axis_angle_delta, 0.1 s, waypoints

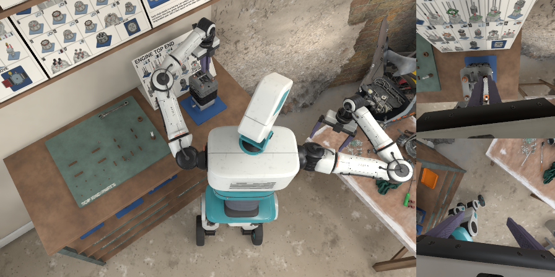R 196 -388 179, -18 10 -98, -50 -87 0, 128. L 554 168 266, 0 0 -100, 65 -76 0, 12. Base. Camera -430 190 1465, 45 -2 -89, -1 -100 2

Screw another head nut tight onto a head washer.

right position: -0.1 0.0 0.0; rotation: -0.05 0.24 -0.97 0.5
left position: 0.0 0.1 -0.1; rotation: -0.01 0.00 -1.00 39.2; gripper: 0.0
base: 0.0 0.0 0.0
